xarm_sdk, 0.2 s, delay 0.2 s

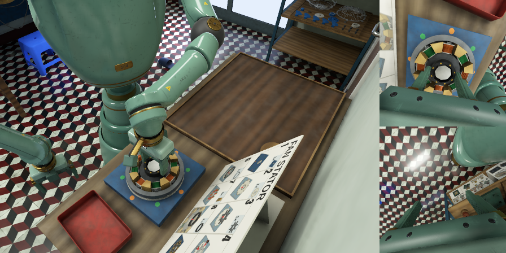R 220 -342 629, 0 0 -100, -5 100 0, 108. L 483 -48 894, -1 0 -100, -91 -41 1, 57. Base. Camera 863 -155 1491, -57 33 -75, 48 88 1
right.set_servo_cartesian([220.4, -342.3, 628.9, 179.9, -0.2, -176.9])
right.set_gripper_position(835)
left.set_servo_cartesian([483.4, -48.0, 893.8, 179.4, 0.1, -65.9])
left.set_gripper_position(439)
base.move(0.0, 0.0, 0.0)

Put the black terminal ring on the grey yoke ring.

right.set_servo_cartesian([220.5, -342.2, 628.8, 179.9, -0.2, -176.9])
left.set_servo_cartesian([483.8, -47.8, 890.9, 179.5, 0.1, -65.9])
left.set_gripper_position(367)
base.move(0.1, -0.1, 0.0)
